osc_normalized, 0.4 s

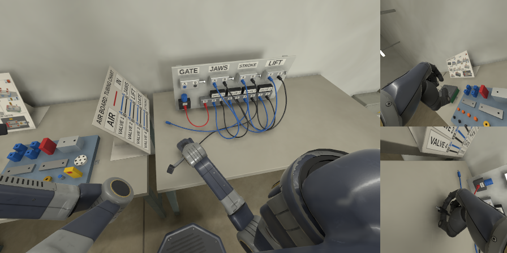R 459 -142 850, 6 -25 -97, 97 23 0, 2, tips 16 35 106, 20 58 109, 7 45 63, -10 43 55, -22 42 51. L 481 420 1208, 47 33 -82, -67 -47 -57, 9, tips 17 -30 106, 18 -65 108, 7 -43 74, -10 -40 66, -21 -39 59. Base. Head -20 50. Camera 105 -26 1515, 60 -22 -77, -34 -94 0

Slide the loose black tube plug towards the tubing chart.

[0.000, 0.000, 0.000, 0.000, 0.000, 0.000, 0.79, -0.005, -0.075, 0.026, -0.010, 0.076, 0.023, 0.000, -0.003, 0.015, 0.000, 0.000, 0.000, 0.000, 0.000, 0.000, 0.000, 0.000, 0.000, 0.000, 0.000, 0.000, 0.81, 0.000, 0.000, 0.000, 0.000, 0.000, 0.000, 0.000, 0.000, 0.000, 0.000, 0.000, 0.000, 0.000, 0.000, 0.000, 0.000, 0.000, 0.000, 0.000, 0.000]
